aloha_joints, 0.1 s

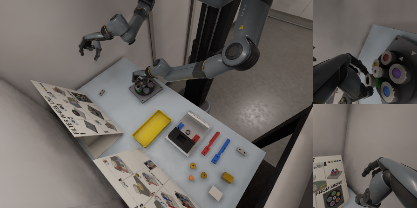R joints 12 25 -35 101 -33 -76 108, 618 -220 1158, 57 1 -82, 49 -80 33, 31, tips 17 14 124, 26 79 125, 6 44 75, -13 40 67. L joints 42 36 -94 85 -27 -17 50, 484 -39 959, 51 -2 -86, -11 99 -9, 18, tips 18 -22 123, 26 -69 125, 6 -45 64, -14 -43 56. Torso joints 934. Camera 718 485 1643, -29 -44 -85, -77 64 -6
[0.736, 0.626, -1.645, 1.479, -0.475, -0.301, 0.871, 0.19, 0.018, -0.022, 0.123, 0.026, -0.069, 0.125, 0.006, -0.045, 0.064, -0.014, -0.043, 0.056, 0.206, 0.442, -0.603, 1.758, -0.573, -1.331, 1.887, 0.33, 0.017, 0.014, 0.124, 0.026, 0.079, 0.125, 0.006, 0.044, 0.075, -0.013, 0.040, 0.067, 0.934]

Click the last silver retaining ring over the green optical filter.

[0.726, 0.624, -1.638, 1.472, -0.484, -0.296, 0.871, 0.03, 0.020, -0.039, 0.119, 0.025, -0.052, 0.120, 0.006, -0.045, 0.064, -0.013, -0.043, 0.056, 0.206, 0.441, -0.604, 1.760, -0.575, -1.332, 1.887, 0.32, 0.017, 0.013, 0.124, 0.026, 0.078, 0.126, 0.006, 0.043, 0.075, -0.013, 0.040, 0.066, 0.934]
